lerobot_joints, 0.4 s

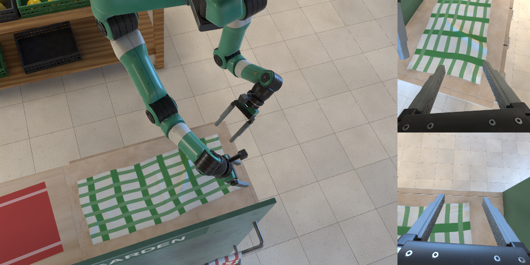R joints -22 41 64 -146 91 -65, 421 115 1241, -2 59 -80, 100 3 0, 72. L joints 22 -11 133 -129 109 -65, 250 108 1241, 30 -67 -68, -91 -41 0, 72. Torso joints 621. Base. Camera 810 -250 2488, -41 19 -89, 27 96 8
{"right_j1.pos": -21.8, "right_j2.pos": 40.6, "right_j3.pos": 64.5, "right_j4.pos": -146.1, "right_j5.pos": 90.6, "right_j6.pos": -64.9, "right_grip.pos": 90, "left_j1.pos": 21.7, "left_j2.pos": -11.3, "left_j3.pos": 132.6, "left_j4.pos": -129.2, "left_j5.pos": 109.3, "left_j6.pos": -64.7, "left_grip.pos": 90, "t1.pos": 620.7, "forward.pos": 0.0, "left.pos": 0.0, "turn_left.pos": 0.0}

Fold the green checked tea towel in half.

{"right_j1.pos": -21.4, "right_j2.pos": 41.0, "right_j3.pos": 54.5, "right_j4.pos": -144.6, "right_j5.pos": 83.2, "right_j6.pos": -71.8, "right_grip.pos": 32, "left_j1.pos": 18.2, "left_j2.pos": -13.6, "left_j3.pos": 127.8, "left_j4.pos": -134.1, "left_j5.pos": 105.4, "left_j6.pos": -71.2, "left_grip.pos": 34, "t1.pos": 620.7, "forward.pos": 0.0, "left.pos": 0.2, "turn_left.pos": 0.0}
